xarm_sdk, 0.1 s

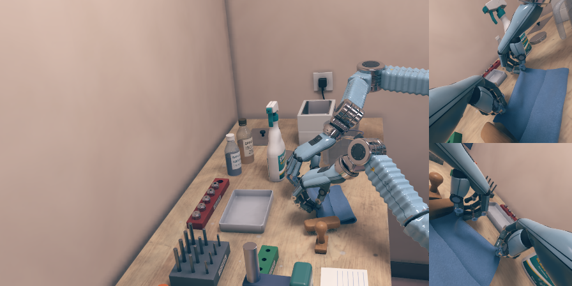R 569 83 49, -6 -3 -100, 89 45 -7, 0, tips 17 85 124, 25 101 126, 7 101 127, -11 98 122, -27 101 107. L 528 214 50, -7 2 -100, -95 29 7, 0, tips 16 -85 124, 24 -100 126, 7 -101 127, -11 -97 122, -28 -100 106. Camera 382 1293 714, 34 -86 -38, -94 -31 -13
right.set_servo_cartesian([568.8, 83.4, 48.8, -176.0, -0.3, 117.0])
right.set_gripper_position(0)
right.move_thumb(16.8, 84.7, 123.7)
right.move_index(24.7, 101.0, 126.4)
right.move_middle(6.5, 100.8, 126.5)
right.move_ring(-11.1, 98.1, 122.5)
right.move_little(-27.2, 101.2, 106.6)
left.set_servo_cartesian([527.6, 213.7, 49.5, 176.0, 0.0, -106.8])
left.set_gripper_position(0)
left.move_thumb(16.5, -84.7, 123.9)
left.move_index(24.1, -99.6, 126.5)
left.move_middle(6.7, -100.6, 126.6)
left.move_ring(-11.1, -97.1, 122.5)
left.move_little(-27.9, -100.0, 106.1)

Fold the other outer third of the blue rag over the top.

right.set_servo_cartesian([564.4, 81.8, 49.9, -176.0, -0.2, 117.1])
right.move_thumb(17.8, 94.4, 119.1)
right.move_index(23.5, 92.5, 124.3)
right.move_middle(6.3, 97.1, 125.8)
right.move_ring(-11.1, 98.0, 122.5)
right.move_little(-27.1, 101.1, 106.6)
left.set_servo_cartesian([523.1, 212.3, 50.1, 176.1, 0.1, -106.8])
left.move_thumb(17.9, -94.7, 119.2)
left.move_index(22.8, -90.5, 124.3)
left.move_middle(6.5, -97.1, 125.4)
left.move_ring(-11.1, -97.7, 122.5)
left.move_little(-27.9, -99.9, 106.0)
